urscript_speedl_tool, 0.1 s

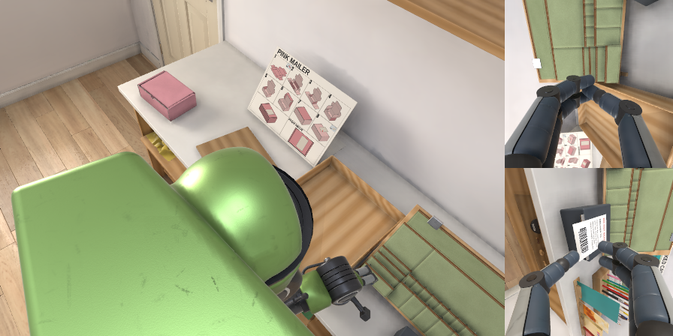R 380 960 71, 58 62 54, 45 -79 42, 25, tips 0 -22 146, 12 21 147, -12 21 147. L 331 884 313, 74 56 38, -49 83 -25, 0, tips 0 -1 142, 12 -1 144, -12 0 145. Base. Camera 1089, 3 80 60, 100 -4 0

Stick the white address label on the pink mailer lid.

speedl(in_tool([-0.004, -0.032, 0.089, 0.00, 0.00, 0.00]), a=5) # right
rq_move(203) # right
set_thumb([0.000, 0.000, 0.000]) # right
set_index([0.000, 0.000, 0.000]) # right
set_middle([0.000, 0.000, 0.000]) # right
speedl(in_tool([0.000, 0.000, 0.000, 0.00, 0.00, 0.00]), a=5) # left
rq_move(255) # left
set_thumb([0.000, 0.000, 0.000]) # left
set_index([0.000, 0.000, 0.000]) # left
set_middle([0.000, 0.000, 0.000]) # left
set_base([0.000, 0.000, 0.00])
